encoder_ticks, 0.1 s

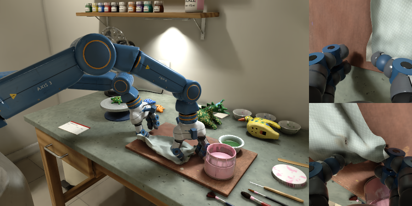R joints 3 60 -34 61 5 55 14, 583 -404 37, 0 -12 -99, 81 -58 7, 44, tips 0 -34 115, 15 33 116, -15 33 117. L joints -3 93 69 53 -96 63 66, 618 -189 42, 29 -30 -91, -95 -17 -25, 30, tips 0 27 116, 15 -25 117, -15 -26 118. Torso joints 132. Camera -23 -741 491, 72 59 -37, 63 -78 -1
2086,2727,1656,2737,2101,2673,2202,44,0,-34,115,15,33,116,-15,33,117,2012,3111,2829,2654,950,2769,2803,30,0,27,116,15,-25,117,-15,-26,118,132

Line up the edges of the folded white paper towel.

2054,2702,1638,2813,2093,2588,2223,34,0,-28,113,15,28,115,-15,27,116,2011,3114,2827,2650,948,2766,2803,32,0,28,117,15,-26,117,-15,-25,118,132
